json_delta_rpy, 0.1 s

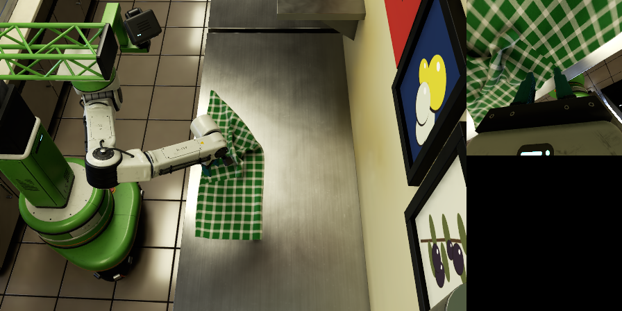R 686 -142 974, 0 0 -100, -48 -88 0, 39. Camera 871 -966 2339, -7 54 -84, 100 6 -5

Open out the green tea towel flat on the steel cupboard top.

{"arm": {"position": {"x": -1.7, "y": 0.2, "z": -5.7}, "rotation": {"roll": 0.0, "pitch": 0.0, "yaw": -0.5}}}
